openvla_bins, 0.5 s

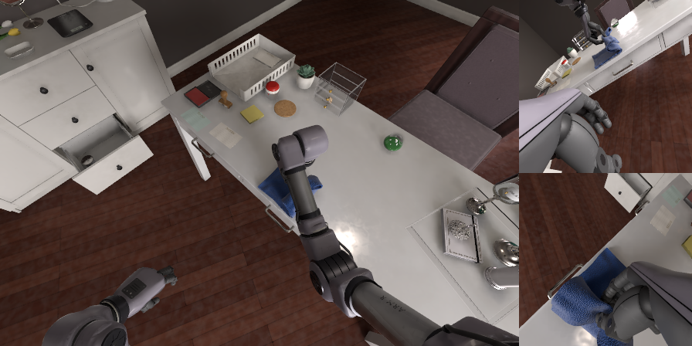R 131 46 764, 43 69 59, -67 -20 71, 3, tips 16 40 122, 21 59 124, 5 58 124, -12 43 56, -28 40 51. L -258 315 622, 0 47 88, -54 74 -39, 40, tips 15 -19 124, 23 -74 125, 5 -74 126, -11 -40 66, -27 -38 59. Base. Head -20 62. Camera 1544, 0 -47 -88

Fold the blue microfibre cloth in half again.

124 125 131 126 131 126 0 129 129 128 128 126 128 128 127 128 128 128 128 128 128 128 128 128 128 128 128 128 108 128 128 128 128 128 128 128 128 128 128 128 128 128 128 128 128 128 128 128 128
